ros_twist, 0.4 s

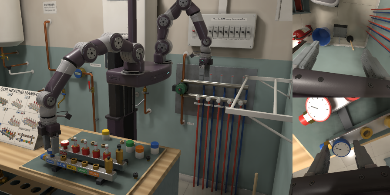R -42 -693 962, 0 0 -100, 98 -17 0, 53. L 322 256 1154, 0 0 -100, 0 100 0, 94. Base. Camera 847 -1416 1505, -48 83 -28, 87 50 0

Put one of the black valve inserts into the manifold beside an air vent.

right_twist: {linear: {x: 0.110, y: 0.028, z: 0.109}, angular: {x: 0.00, y: -0.01, z: 0.26}}
right_gripper: {position: 0.060}
left_twist: {linear: {x: 0.000, y: 0.000, z: 0.000}, angular: {x: 0.00, y: 0.00, z: 0.00}}
left_gripper: {position: 0.094}
cmd_vel: {linear: {x: 0.000, y: 0.000}, angular: {z: 0.000}}
